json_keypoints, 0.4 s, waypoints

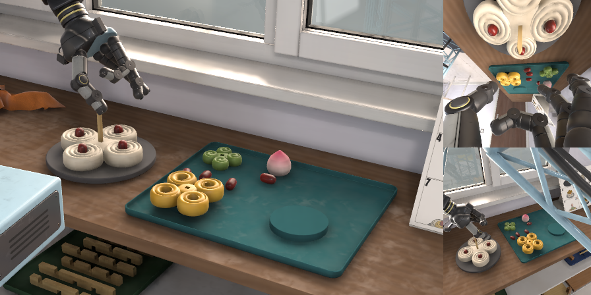R 714 90 166, -19 -61 -77, 95 -30 0, 82, tips 0 -52 178, 30 103 171, 0 54 180, -30 -25 119. Camera -548 -597 716, 85 31 -42, 35 -94 2
{"arm": {"points": [736.7, 163.0, 258.6, 664.8, 105.5, 166.2, 762.2, 74.6, 166.2], "thumb": [0.0, -52.0, 178.0], "index": [30.3, 103.3, 171.5], "middle": [0.0, 53.6, 180.1], "ring": [-30.3, -25.3, 119.0]}}

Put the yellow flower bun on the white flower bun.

{"arm": {"points": [730.2, 125.9, 267.6, 652.2, 84.7, 168.5, 757.1, 42.0, 168.4], "thumb": [0.0, -56.5, 179.2], "index": [30.3, 96.2, 175.4], "middle": [0.0, 63.0, 179.7], "ring": [-30.3, -25.3, 118.9]}}
